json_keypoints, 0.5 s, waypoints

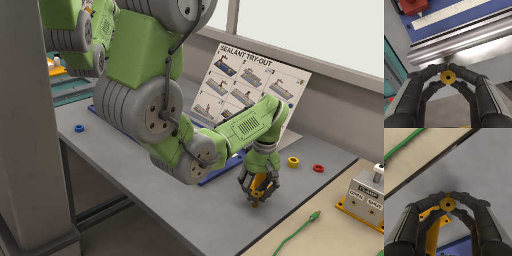R 435 -154 40, 0 -1 -100, -88 48 0, 7, tips 19 -12 145, 18 12 145, -18 11 145, -18 -10 145. L 386 552 159, 0 0 -100, -29 -96 0, 1, tips 19 8 145, 18 -9 145, -18 -10 145, -18 12 145. Base. Camera -244 -629 693, 58 65 -49, 76 -65 5
{"right": {"points": [435.2, -153.4, 160.4, 447.2, -160.6, 40.4, 423.1, -147.5, 40.4], "thumb": [18.7, -11.7, 145.4], "index": [18.4, 11.8, 145.2], "middle": [-18.4, 11.1, 144.9], "ring": [-18.4, -9.9, 145.0]}, "left": {"points": [386.0, 552.1, 278.9, 382.8, 541.3, 159.0, 389.0, 561.9, 158.9], "thumb": [19.1, 8.3, 144.7], "index": [18.4, -9.2, 144.7], "middle": [-18.4, -10.1, 144.7], "ring": [-18.4, 11.8, 145.3]}, "base": [0.0, 0.0, 0.000]}

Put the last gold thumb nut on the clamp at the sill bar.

{"right": {"points": [435.8, -151.5, 206.6, 444.5, -156.9, 86.6, 427.0, -147.3, 86.6], "thumb": [18.7, -5.4, 143.0], "index": [18.4, 2.1, 141.6], "middle": [-18.4, 2.5, 141.5], "ring": [-18.4, 0.0, 141.0]}, "left": {"points": [386.1, 552.1, 279.3, 383.1, 542.0, 159.3, 388.9, 561.2, 159.3], "thumb": [18.6, 2.6, 142.1], "index": [18.4, 1.0, 140.1], "middle": [-18.4, 0.2, 140.2], "ring": [-18.4, 0.4, 140.3]}, "base": [0.0, 0.1, 0.000]}
